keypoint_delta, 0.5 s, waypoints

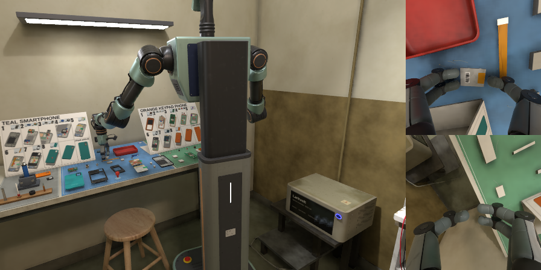R 181 395 1609, 0 100 0, -99 0 -14, 13, tips 0 -15 130, 12 14 130, -12 15 131. L -597 508 1358, 0 100 0, 23 0 -97, 45, tips 0 32 129, 12 -30 131, -12 -30 131. Base. Camera 511, -1 27 96, 100 3 0

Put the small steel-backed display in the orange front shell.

R500500500504500501495500499t500500500i500500500m500500500 L500505501498499510502500488t500494500i500505500m500505500 B500500500
